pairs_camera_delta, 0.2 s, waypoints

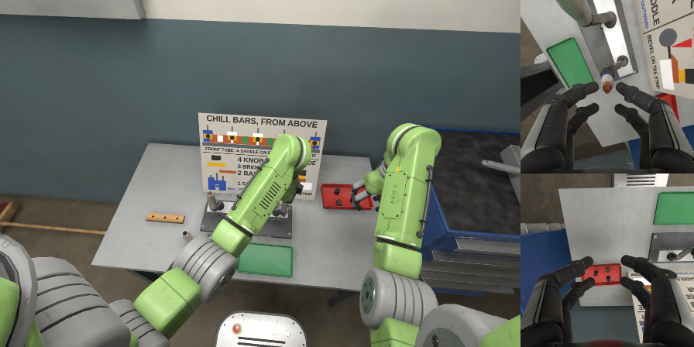R 317 85 702, 0 57 82, -100 -7 5, 39, tips 18 -27 146, 18 28 146, -18 28 147, -18 -27 146. L 71 96 766, 0 57 82, 46 -73 51, 24, tips 19 20 147, 18 -20 146, -18 -20 147, -18 20 146. Base. Head 5 55. Camera 1666, 0 -57 -82

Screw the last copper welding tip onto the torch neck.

R: position x=+0 y=+0 z=+0 grip=+1 thumb thumb_x=+0 thumb_y=+1 thumb_z=+0 index index_x=+0 index_y=+0 index_z=+0 middle middle_x=+0 middle_y=+0 middle_z=+0 ring ring_x=+0 ring_y=+0 ring_z=+0 | L: position x=+1 y=-1 z=+2 rotation rx=-0.1 ry=-5.5 rz=-7.8 thumb thumb_x=+0 thumb_y=+0 thumb_z=+0 index index_x=+0 index_y=+0 index_z=+0 middle middle_x=+0 middle_y=+0 middle_z=+0 ring ring_x=+0 ring_y=+0 ring_z=+0 | base forward=+0 left=+0 turn_left=+0.0 | head pan=+0.1 tilt=+0.0
